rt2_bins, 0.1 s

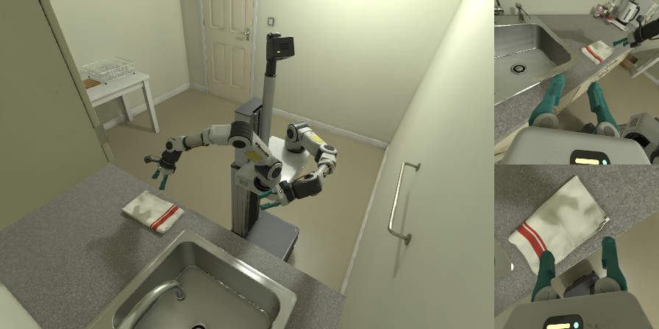R -334 -501 1018, -21 -51 -83, -93 38 0, 72. L 155 -417 1113, -72 -60 -35, -65 76 4, 36. Camera 415 -995 1837, -38 66 -65, 85 52 3

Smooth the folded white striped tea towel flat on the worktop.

0 124 120 122 129 129 116 142 128 128 128 128 128 128 128
